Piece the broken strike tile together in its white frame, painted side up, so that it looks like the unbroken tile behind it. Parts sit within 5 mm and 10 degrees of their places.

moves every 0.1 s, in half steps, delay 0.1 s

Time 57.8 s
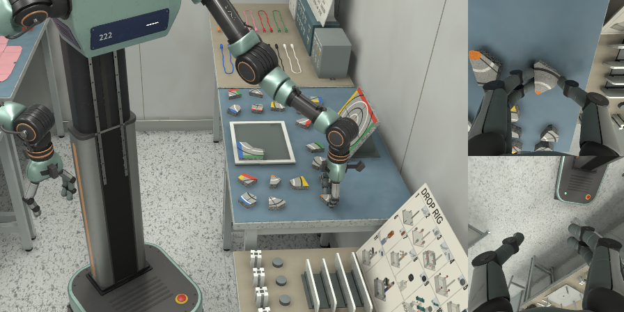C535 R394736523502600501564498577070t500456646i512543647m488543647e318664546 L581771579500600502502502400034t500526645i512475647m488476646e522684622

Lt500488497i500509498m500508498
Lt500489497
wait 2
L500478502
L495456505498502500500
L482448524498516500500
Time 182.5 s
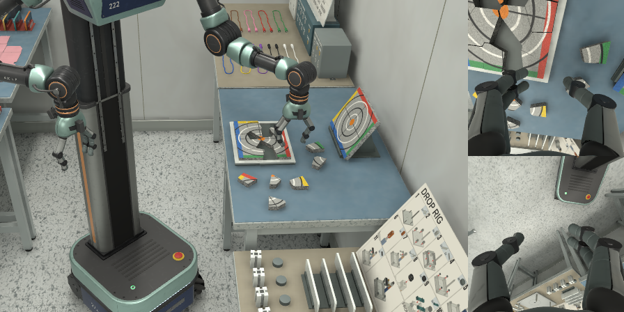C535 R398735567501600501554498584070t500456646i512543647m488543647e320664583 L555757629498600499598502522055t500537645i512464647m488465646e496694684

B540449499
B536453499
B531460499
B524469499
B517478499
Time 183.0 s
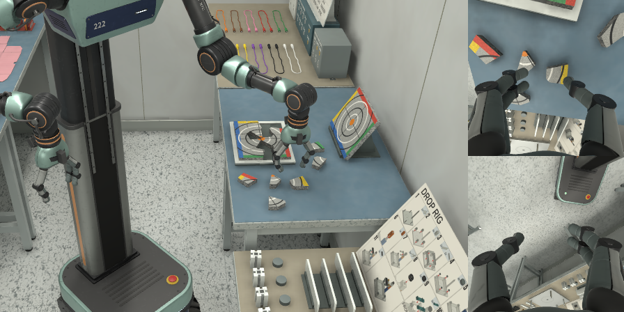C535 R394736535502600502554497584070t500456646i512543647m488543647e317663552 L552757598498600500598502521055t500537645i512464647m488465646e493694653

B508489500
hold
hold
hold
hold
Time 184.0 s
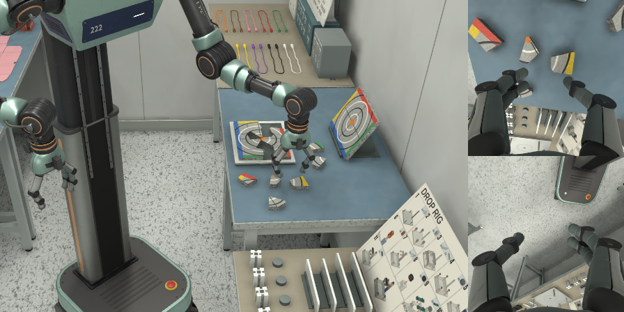C535 R394736531502600502554498584070t500456646i512543647m488543647e316664545 L551757593498600499598502521055t500537645i512464647m488465646e492694645

hold
L504500513500480500500t500504500i500497499m500496500
L511502524500458500500
L518504541500432500500t500503500
L523506552500412500500i500499500
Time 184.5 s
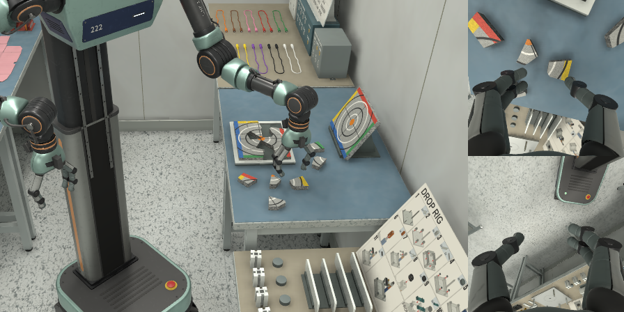C535 R394736531502600502554498584070t500456646i512543647m488543647e316664545 L553758596498600499592502540061t500540645i512462646m488462646e493694647

L525506560500402500500
L525508562500400500500
L524506558500402500500
L524508558500400500500
L524508556500400500500
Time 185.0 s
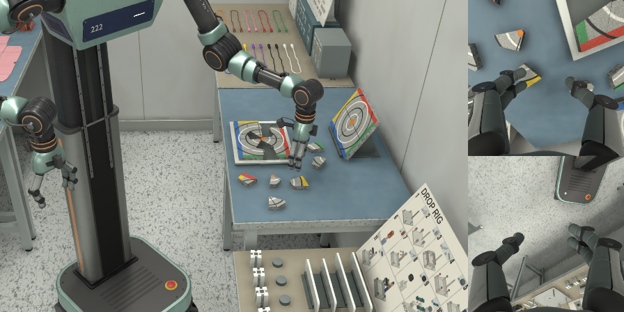C535 R394735531502600502554498584070t500456646i512543647m488543647e316664545 L561760612499600498520502598062t500540645i512461646m488461646e497693661

L524506558500400500500
L524506558500400498500
L524506558500402498500
L526506558500400500500
L524506556500402500500
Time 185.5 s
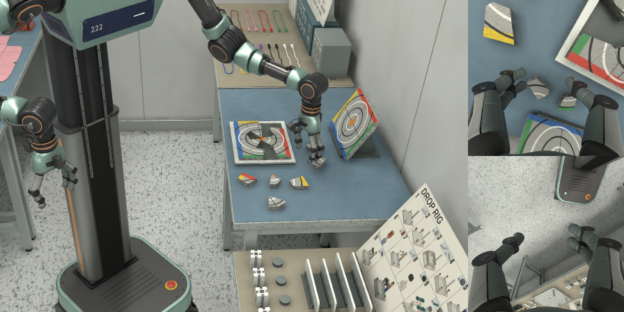C535 R394735531502600502554498584070t500456646i512543647m488543647e316664545 L568762627501600499437502578062t500540645i512461646m488461646e501691670

L524504556500402500500
L524502558500400500500
L524498558498400500500
L524498556500402498500
L521502550500414498500
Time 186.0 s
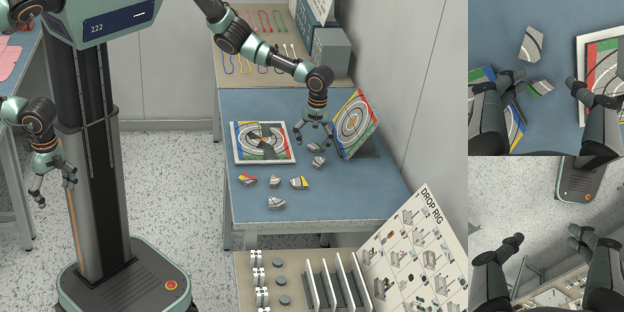C535 R394735531501600502554498584070t500456646i512543647m488543647e316664545 L574763640501600500400501510062t500540645i512461646m488461646e504688676

L518508541500428500500
L512510530500450500500
L507508519500468500500
L501506508500486500500
hold
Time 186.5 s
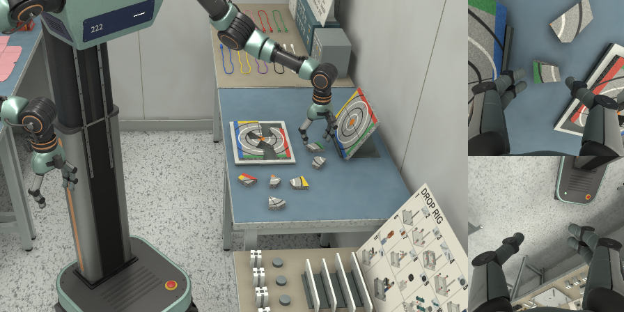C535 R394735531501600502554498584070t500456646i512543647m488543647e316664545 L578765648501600501408501461062t500540645i512461646m488461646e507685679

hold
L498498502500500498500
hold
hold
hold
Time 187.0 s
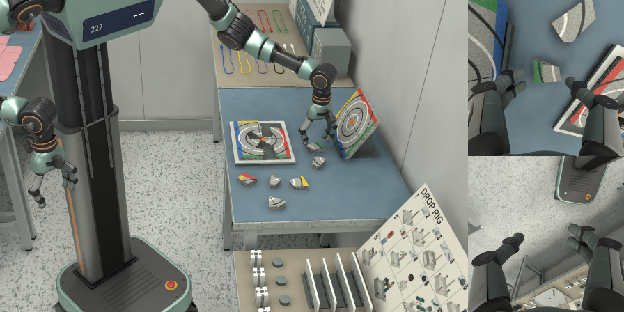C535 R394735531501600502554498584070t500456646i512543647m488543647e316664545 L578766648502600501408502460062t500540645i512461646m488461646e507685679

hold
L498496500
L498496498
L498498500
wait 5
L498514500
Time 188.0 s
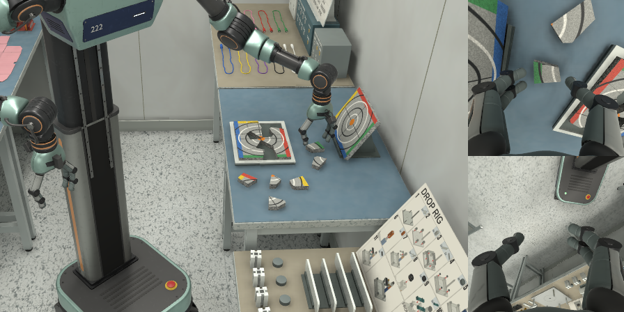C535 R394735531501600502554498584070t500456646i512543647m488543647e316664545 L578766648502600501408502460062t500540645i512461646m488461646e507685679

L496528499
L496530499
L500518502500500500500
hold
hold
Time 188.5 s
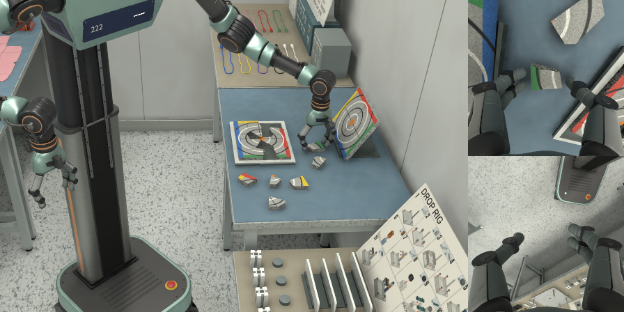C535 R394735531501600502554498584070t500456646i512543647m488543647e316664545 L577771647501600501408502461062t500540645i512461646m488461646e507686675

L498498502
hold
Lt500496500i500504500m500504500
Lt500488500i500512500m500512500
Lt500488500i500512500
Lt500499500i500501500m500501500
Lt500498500i500501500m500501500
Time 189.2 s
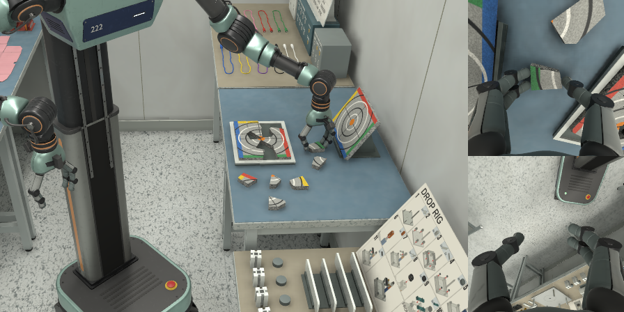C535 R394735531501600502554498584070t500456646i512543647m488543647e316664545 L577771647502600501408502461046t500532646i512469647m488469647e507686675

Lt500493498i500504499m500504499
Lt500488497i500509498m500509498
hold
Lt500490498i500509499m500509499
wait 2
L498476500
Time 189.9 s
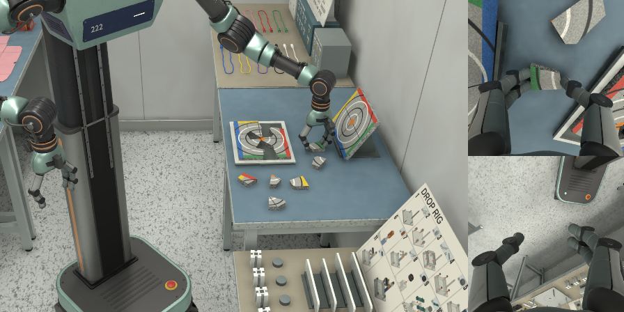C535 R394735531501600502554498584070t500456646i512543647m488543647e316664545 L577771647502600501408502461044t500531645i512470647m488469647e507686675

L496456499500502500500
L484448496500518500500
L469456491500540500500
L450472482500566502500
L437488476500584502500
